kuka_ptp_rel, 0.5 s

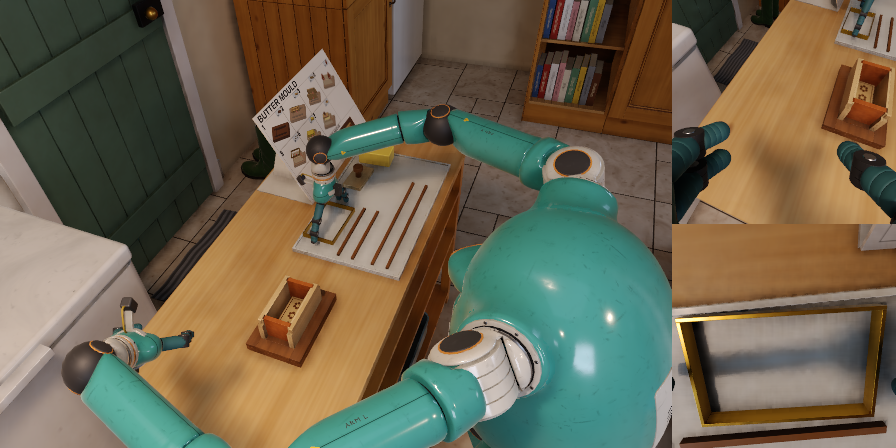R joints 93 40 -86 55 -84 76 -64, 615 -190 848, 0 -1 -100, 14 -99 2, 126, tips 0 -88 137, 12 87 139, -12 86 139. L joints 69 86 -48 73 131 -70 29, 568 390 1058, 36 -61 -70, -87 -50 0, 81, tips 0 49 145, 12 -49 147, -12 -49 147. Torso joints 463. Base. Camera -61 648 1855, 44 -57 -69, -83 -56 -7

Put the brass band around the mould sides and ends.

R: PTP_REL {A1 -0.54, A2 -0.41, A3 -0.12, A4 -0.55, A5 -0.19, A6 -0.54, A7 -0.23}
R: SET_thumb({thumb_x 0.0, thumb_y 6.0, thumb_z 4.4})
R: SET_index({index_x 0.0, index_y -7.3, index_z 5.2})
R: SET_middle({middle_x 0.0, middle_y -7.8, middle_z 5.2})
L: GRIP(81.2)
